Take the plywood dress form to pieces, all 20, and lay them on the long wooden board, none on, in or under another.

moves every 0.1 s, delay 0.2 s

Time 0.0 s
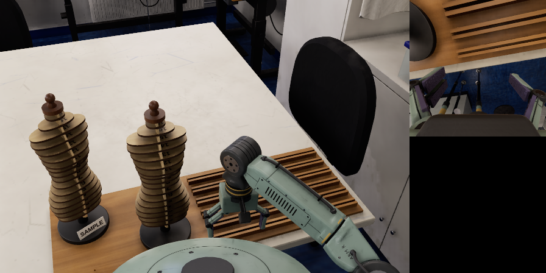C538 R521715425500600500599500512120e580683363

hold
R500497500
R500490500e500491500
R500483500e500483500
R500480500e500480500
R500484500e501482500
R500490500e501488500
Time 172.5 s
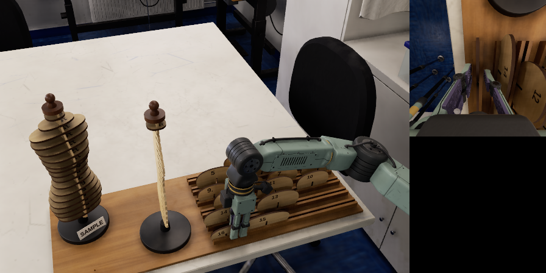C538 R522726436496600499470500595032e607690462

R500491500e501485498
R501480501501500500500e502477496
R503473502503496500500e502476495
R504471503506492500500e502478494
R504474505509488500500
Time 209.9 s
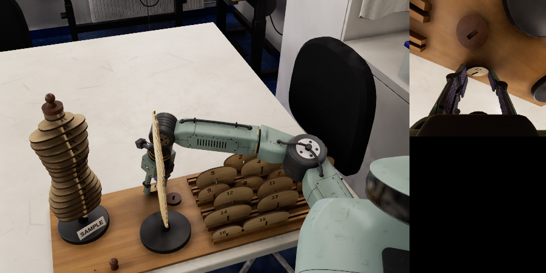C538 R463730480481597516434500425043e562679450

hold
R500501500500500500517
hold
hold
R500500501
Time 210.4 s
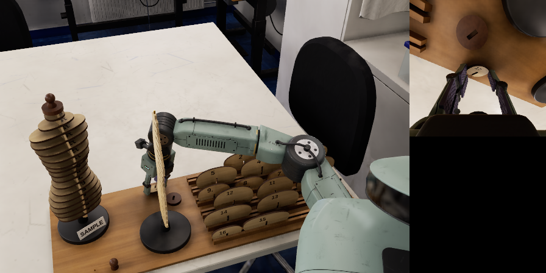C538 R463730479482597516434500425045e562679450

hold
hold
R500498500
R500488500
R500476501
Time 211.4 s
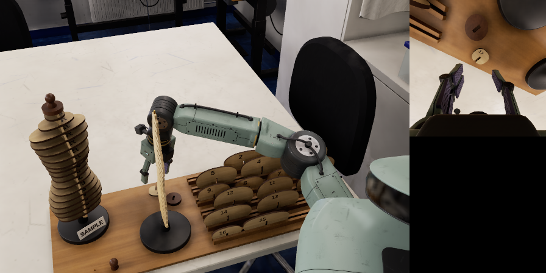C538 R465713483482597516432500426060e561672447

R509481520499504501500
R505491510
R502497503
hold
hold
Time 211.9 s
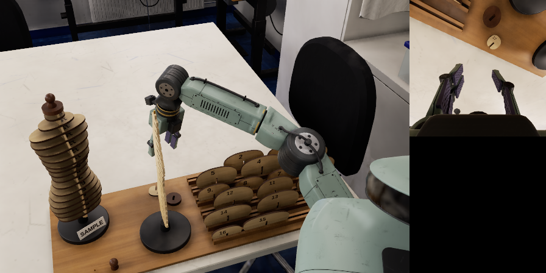C538 R470702493481597515427497431060e559669445

hold
hold
hold
hold
hold
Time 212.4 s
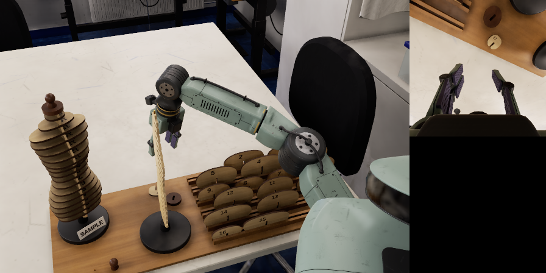C538 R470702493481597516427497432060e559669445

hold
hold
hold
hold
hold
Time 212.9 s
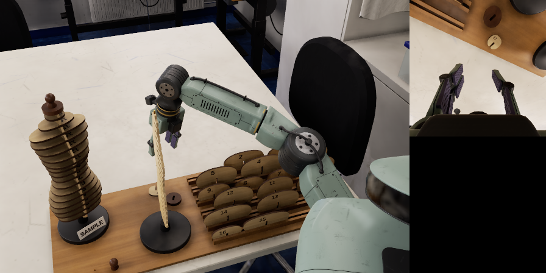C538 R470702493481597516427497432060e559669445

done
